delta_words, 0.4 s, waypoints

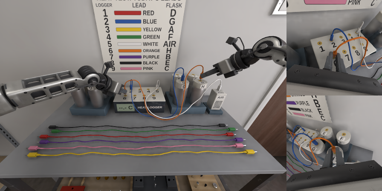R 291 185 488, -45 64 63, 81 0 58, 11. L -105 278 500, 43 64 64, 83 0 -56, 11. Base. Head -3 31. Camera 1193, 0 52 85, 100 0 0

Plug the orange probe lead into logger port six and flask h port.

R left 1 down 27 tipaway 0 close 11 L down 27 near 1 tipaway 0 close 11 B500500500 E501500
